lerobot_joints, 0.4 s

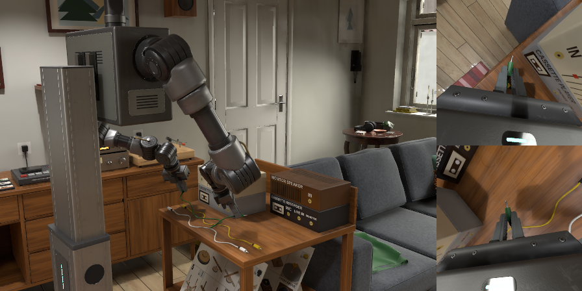R joints 26 18 -74 91 -3 -79 118, 460 -95 67, 48 -11 -87, -60 -76 -23, 10. L joints 13 36 -50 100 -11 -68 99, 473 280 76, 48 14 -86, 51 -85 15, 11. Torso joints 935. Base. Camera -582 -1259 645, 62 76 -20, 77 -64 -1
{"right_j1.pos": 25.9, "right_j2.pos": 18.1, "right_j3.pos": -74.3, "right_j4.pos": 91.4, "right_j5.pos": -3.0, "right_j6.pos": -79.4, "right_j7.pos": 117.7, "right_grip.pos": 9, "left_j1.pos": 13.2, "left_j2.pos": 36.0, "left_j3.pos": -50.3, "left_j4.pos": 99.7, "left_j5.pos": -11.5, "left_j6.pos": -68.0, "left_j7.pos": 99.4, "left_grip.pos": 10, "t1.pos": 934.9, "forward.pos": 0.0, "left.pos": 0.0, "turn_left.pos": 0.0}

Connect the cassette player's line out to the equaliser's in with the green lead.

{"right_j1.pos": 28.7, "right_j2.pos": 17.7, "right_j3.pos": -79.6, "right_j4.pos": 88.8, "right_j5.pos": -9.5, "right_j6.pos": -61.0, "right_j7.pos": 110.8, "right_grip.pos": 0, "left_j1.pos": 15.9, "left_j2.pos": 43.3, "left_j3.pos": -40.5, "left_j4.pos": 104.0, "left_j5.pos": -44.1, "left_j6.pos": -51.3, "left_j7.pos": 99.3, "left_grip.pos": 0, "t1.pos": 935.9, "forward.pos": 0.0, "left.pos": 0.0, "turn_left.pos": 0.0}
